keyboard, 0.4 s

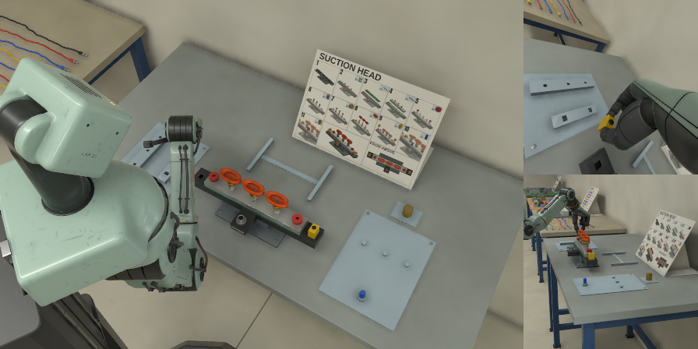R -263 1198 964, 0 100 0, -9 0 100, 10, tips 20 35 148, 22 76 150, 8 54 76, -14 51 68. Base. Camera 1326, -3 81 59, 100 4 0

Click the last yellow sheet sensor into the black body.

> d15 r5 s23 e16 x10
